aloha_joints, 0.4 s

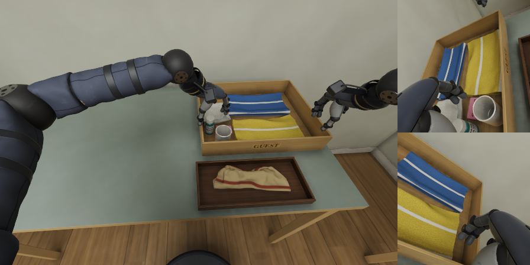R joints 81 81 -76 114 66 -67 44, 516 -390 195, 0 1 -100, 99 -12 0, 45, tips 15 17 124, 24 77 125, 7 77 125, -10 40 66, -21 39 59. L joints 88 23 -84 96 76 -60 20, 539 -47 192, 0 0 -100, -57 82 0, 84, tips 15 3 124, 24 -96 126, 6 -96 125, -10 -41 66, -21 -39 60. Torso joints 709. Base. Head 0 49. Camera 129 -1 578, 66 0 -75, 0 -100 0
[1.530, 0.405, -1.463, 1.678, 1.334, -1.051, 0.346, 0.87, 0.015, 0.003, 0.124, 0.024, -0.096, 0.126, 0.006, -0.096, 0.125, -0.010, -0.041, 0.066, -0.021, -0.039, 0.060, 1.414, 1.408, -1.326, 1.997, 1.156, -1.176, 0.772, 0.47, 0.015, 0.017, 0.124, 0.024, 0.077, 0.125, 0.007, 0.077, 0.125, -0.010, 0.040, 0.066, -0.021, 0.039, 0.059, 0.709, 0.000, 0.000, 0.000, -0.001, 0.850]

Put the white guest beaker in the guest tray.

[1.549, 0.645, -1.466, 1.902, 1.285, -1.081, 0.500, 0.92, 0.015, 0.005, 0.124, 0.024, -0.099, 0.126, 0.006, -0.099, 0.125, -0.010, -0.041, 0.066, -0.021, -0.039, 0.059, 1.425, 1.426, -1.315, 2.004, 1.174, -1.192, 0.762, 0.60, 0.015, 0.010, 0.124, 0.024, 0.082, 0.125, 0.007, 0.083, 0.125, -0.010, 0.040, 0.066, -0.021, 0.039, 0.059, 0.708, 0.000, 0.000, 0.000, 0.000, 0.850]
